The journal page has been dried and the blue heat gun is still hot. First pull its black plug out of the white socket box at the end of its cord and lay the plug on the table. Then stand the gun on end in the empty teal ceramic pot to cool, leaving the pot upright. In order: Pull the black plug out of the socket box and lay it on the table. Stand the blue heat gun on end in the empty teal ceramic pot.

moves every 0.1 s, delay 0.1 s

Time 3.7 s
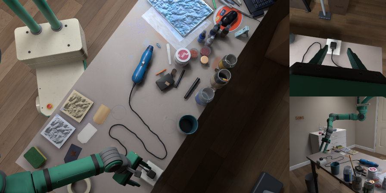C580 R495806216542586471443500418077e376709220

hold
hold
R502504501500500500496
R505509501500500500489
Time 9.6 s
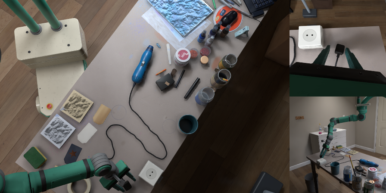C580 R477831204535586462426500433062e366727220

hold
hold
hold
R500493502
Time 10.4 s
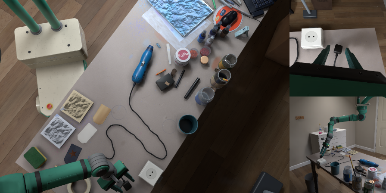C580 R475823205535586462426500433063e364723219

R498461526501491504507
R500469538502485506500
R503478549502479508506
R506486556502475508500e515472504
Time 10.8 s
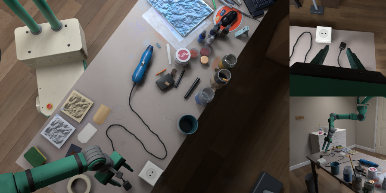C580 R475809218535588469438497421078e363708219

R507490559502474508506e518475505
R506493559503473507500e518481505
R506494560503472505504e518486505
R507495560503472504500
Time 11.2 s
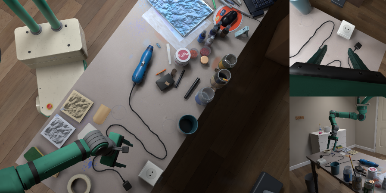C580 R477804242535593485473494404088e370698220

R507496561503472503504
R506498560503473502500
R506499560503473500503e521500505
R507501559503473499500
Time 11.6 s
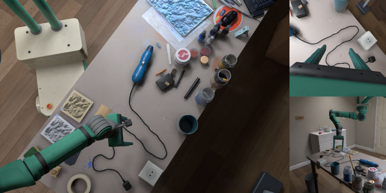C580 R480803268534594502514497401095e378696222

R506502559503473498500
R506503560503473497500
R506504560503473496504
R506505559503474495500e525513508
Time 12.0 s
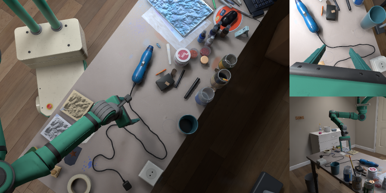C580 R483804294533592518552498414099e388698225

R506506558503475493500e526514509
R506507558503475492500
R506507558503476492500
R505507553503478492500
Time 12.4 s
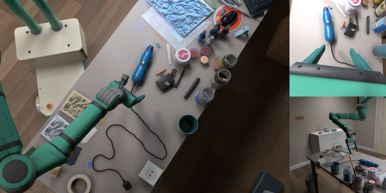C580 R486807319532588534579494439099e400705229

R504507545503481492504
R503506533503487494500
R502504521502492496500e510507506
R501501509501497498497
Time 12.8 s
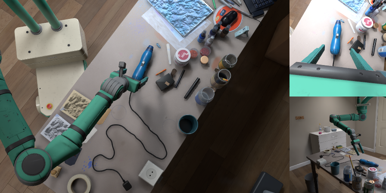C580 R487810336531584545591488460103e409713233

R500500503500499499500
hold
R500500500
hold
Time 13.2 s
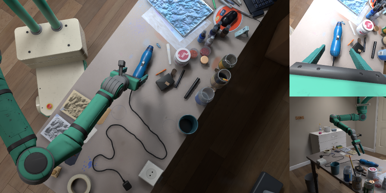C580 R488810337532583546591486462100e411713234

hold
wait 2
R501500501
R501500502
hold
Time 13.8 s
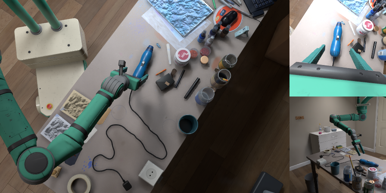C580 R488810338532583546591487461100e411713234

hold
R500500500500500500503
R501504502
R503510505500500500490
R506520509500501500500
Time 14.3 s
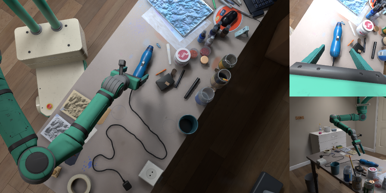C580 R488810338532583546591487461103e412714234

R508527512500501500493
R508531514500501500500
R507530514
R506528510500501500500
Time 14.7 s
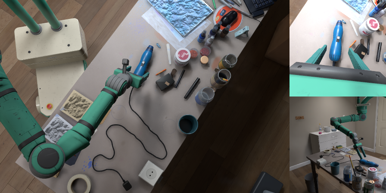C580 R491821343532583546591487461087e416724238

R505525507e507520509
R504520504e505514507
R503514503500500500503e503510505
R502507501e501506502
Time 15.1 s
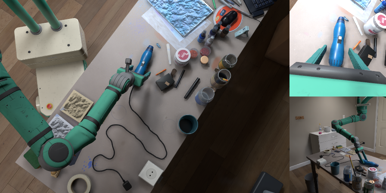C580 R493832347532583545591487460087e420733242

R500502501500500500496e500502501
R500500501e500501500
R500500501500500500460
R500500501500500500460
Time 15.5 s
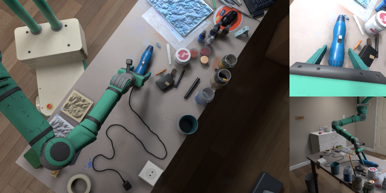C580 R494834347532583545591487460086e420734243

R500500500500500500460
R500500500500500499490
R500500500500500500490
R500500500500500500490
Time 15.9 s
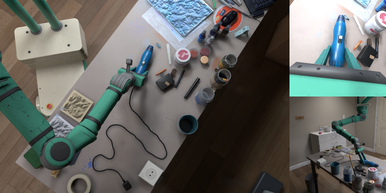C580 R494834347532583545591487460055e420735243

hold
hold
hold
hold
R500494499499499499500
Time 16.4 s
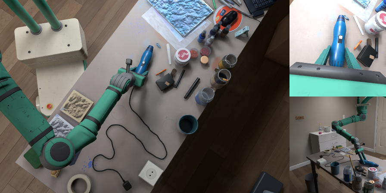C580 R494834347532583545591487460055e420735243

R501486498498498498500
R504474495495497496500
R507464491493496495500e505465498
R510458486490493493500e506455499
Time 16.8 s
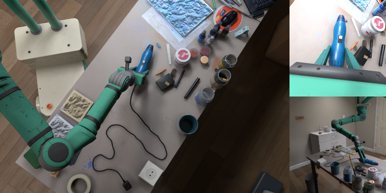C580 R495826346534584542591481464055e420730242

R514456481487492491500e505451500
R517458475485490490500e504449502
R521461470484489490500e502448504
R524465466483489490500e501451506
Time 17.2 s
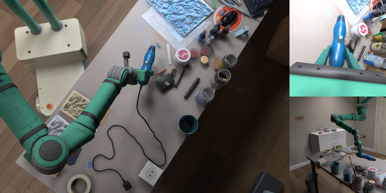C580 R501809337541587529591464481055e422710242

R525468465481489490500e501455508
R525471465481489490500e501459510
R524472466481489491500e500462511
R524473466480489491500e498476506
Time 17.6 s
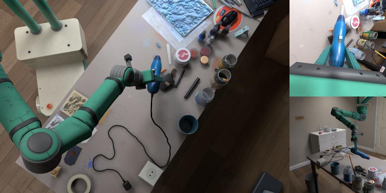C580 R512796322549586513586450509055e423690246

R524475466479489492500e497489502
R523477466479490493500e497498498
R523477467480490494500e498497499
R523479467479490494500e499500499
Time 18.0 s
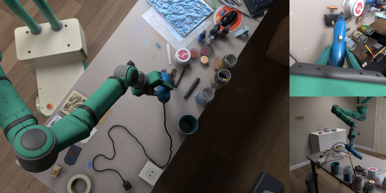C580 R521786307557582496577448538055e422683247

R523480468478490495500e501499501
R522482469478490495500e501503500
R521483469478491496500e502501502
R521484469478491497500
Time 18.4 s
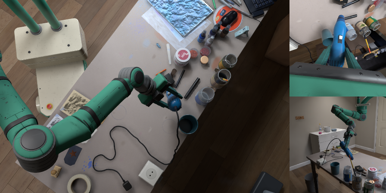C580 R531778293564574480566460564055e422683247

R521484470478492497500e505497506
R519486471479493498500e505504502
R517488475481493499500e506502504
R513490483485495499500
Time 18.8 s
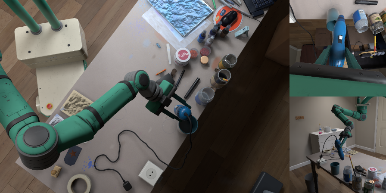C580 R540772280569563466556482580055e424683249

R508494489491497499500
R503497494496499499500
hold
hold
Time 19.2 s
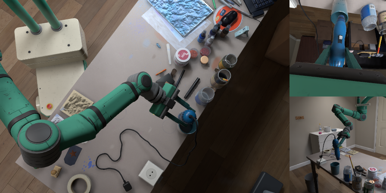C580 R543770276571558462553491584055e425682250

hold
R500499500499500500500
hold
hold
